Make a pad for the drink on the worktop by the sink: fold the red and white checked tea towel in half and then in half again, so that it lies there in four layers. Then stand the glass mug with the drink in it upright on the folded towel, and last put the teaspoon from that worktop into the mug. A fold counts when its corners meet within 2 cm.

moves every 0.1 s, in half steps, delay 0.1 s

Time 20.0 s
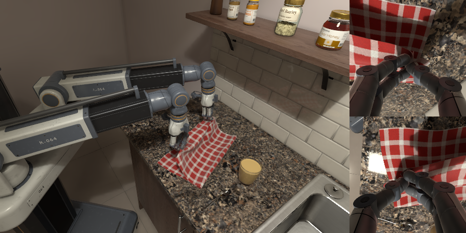C538 R504663405505600502560495580000t500492646i512502648m488503647e478604394 L541664455514599504545491589000t500506645i512496646m488497647e508604450

R462540527501500503500 L462542527497500510500
R472530519 L472530519498500508500
R484514509 L483514511
hold
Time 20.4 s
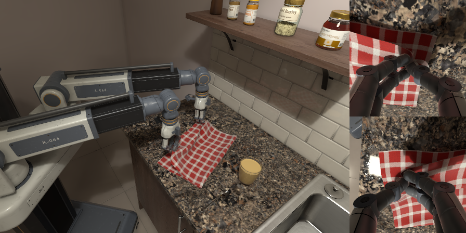C538 R498671409503600502560496580000t500492646i512502648m488503647e473610397 L535671459508600502545495589000t500506645i512496646m488497647e505610454

hold
hold
R498498499
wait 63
Rm500487494
hold
hold
hold
hold
hold
hold
hold
hold
hold
hold
hold
hold
hold
hold
hold
hold
hold
hold
R499494497 L501494498
R508482493 L508482493502500496500
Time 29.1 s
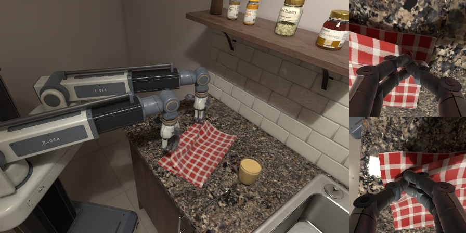C538 R498671409503600503560496580000t500492646i512502648m488503647e473610397 L535671459508600502545495589000t500506645i512496646m488497647e505610454

R519466485 L518466485505500491500
R530448475499498497500 L528446474508498486500
R539432466 L535432469509498484500
R548420462499498497500 L542420464511498481500
